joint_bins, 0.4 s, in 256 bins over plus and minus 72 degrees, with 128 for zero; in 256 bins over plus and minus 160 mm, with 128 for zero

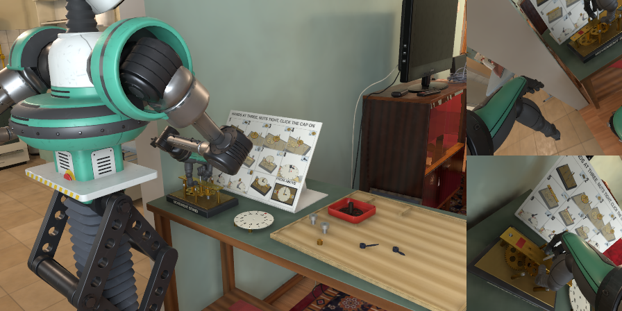R joints 44 4 -85 87 1 -87 84, 409 108 894, 9 -7 -99, 100 -2 10, 16, tips 17 26 107, 18 67 108, 6 46 63, -10 42 56, -22 42 51. L joints -57 20 37 139 45 -54 -8, 229 381 941, 0 1 -100, -100 0 0, 96, tips 15 12 123, 21 -106 124, 4 -106 125, -13 -107 122, -28 -104 102. Torso joints 396. Base. Camera -470 -890 1390, 69 66 -29, 68 -73 -5

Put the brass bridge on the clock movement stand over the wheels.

127 128 127 126 127 130 129 0 128 128 128 128 128 128 128 128 128 128 128 128 128 128 128 128 128 128 128 128 128 128 255 128 128 128 128 128 128 128 128 128 128 128 128 128 128 128 128 128 128 128
